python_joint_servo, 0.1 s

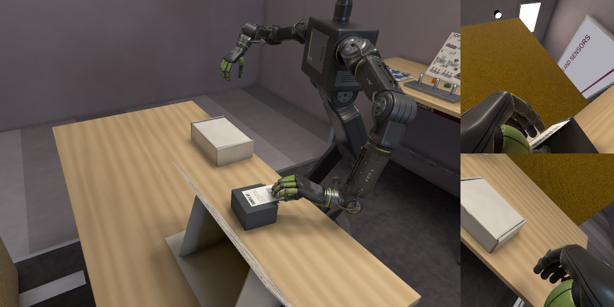R joints 34 70 -31 134 65 -69 24, 393 -229 216, 2 0 -100, 86 51 2, 59, tips 15 10 124, 21 84 125, 4 84 125, -12 85 122, -28 87 110. L joints 52 79 -128 77 77 83 9, 374 489 80, 81 -27 -53, -50 17 -85, 20, tips 15 -29 124, 21 -64 125, 4 -64 126, -12 -66 121, -28 -67 109. Torso joints 472. Base. Camera 678 1245 729, -16 -83 -53, -99 17 3
right.servo_j([0.585, 1.216, -0.543, 2.334, 1.135, -1.210, 0.415])
right.gripper.move(0.059)
right.move_thumb(0.015, 0.010, 0.124)
right.move_index(0.021, 0.084, 0.125)
right.move_middle(0.004, 0.084, 0.125)
right.move_ring(-0.012, 0.085, 0.122)
right.move_little(-0.028, 0.087, 0.110)
left.servo_j([0.914, 1.381, -2.243, 1.338, 1.352, 1.443, 0.158])
left.gripper.move(0.020)
left.move_thumb(0.015, -0.029, 0.124)
left.move_index(0.021, -0.064, 0.125)
left.move_middle(0.004, -0.064, 0.126)
left.move_ring(-0.012, -0.066, 0.121)
left.move_little(-0.028, -0.067, 0.109)
torso.move(0.472)
base.move(0.000, 0.000, 0.000)

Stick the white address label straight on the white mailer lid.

right.gripper.move(0.060)
right.move_thumb(0.015, 0.009, 0.124)
left.gripper.move(0.011)
left.move_thumb(0.015, -0.033, 0.124)
left.move_index(0.021, -0.060, 0.125)
left.move_middle(0.004, -0.058, 0.126)
left.move_ring(-0.012, -0.062, 0.121)
left.move_little(-0.028, -0.062, 0.109)
